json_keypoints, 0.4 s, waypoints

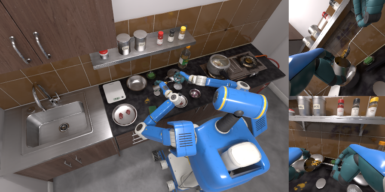R 577 27 1057, 17 65 -74, 98 -1 21, 0, tips 18 35 106, 19 53 109, 7 44 67. L 569 162 1020, 56 23 -79, -76 -22 -61, 46, tips 16 -18 124, 21 -79 125, 3 -78 126. Base. Camera -156 522 2105, 52 -17 -84, -28 -96 3
{"right": {"points": [556.6, -51.6, 1145.3, 566.9, 27.0, 1054.7, 586.4, 26.8, 1058.9], "thumb": [17.8, 34.8, 106.4], "index": [19.1, 52.8, 108.5], "middle": [6.8, 43.5, 67.5]}, "left": {"points": [501.2, 134.1, 1115.4, 543.6, 154.3, 1000.1, 594.1, 168.8, 1040.2], "thumb": [16.4, -17.5, 124.4], "index": [20.6, -79.2, 125.1], "middle": [3.2, -78.0, 125.9]}, "base": [0.0, 0.0, 0.000]}

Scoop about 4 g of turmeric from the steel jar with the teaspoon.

{"right": {"points": [553.4, -69.4, 1150.5, 567.6, 8.6, 1059.9, 587.5, 7.3, 1064.2], "thumb": [18.0, 37.6, 105.4], "index": [19.6, 49.4, 106.4], "middle": [6.8, 43.6, 67.0]}, "left": {"points": [500.9, 133.9, 1115.4, 548.9, 155.9, 1004.6, 588.4, 167.1, 1036.0], "thumb": [18.4, -53.8, 113.3], "index": [20.6, -61.7, 121.7], "middle": [4.0, -59.5, 120.9]}, "base": [-0.1, 0.0, 0.000]}
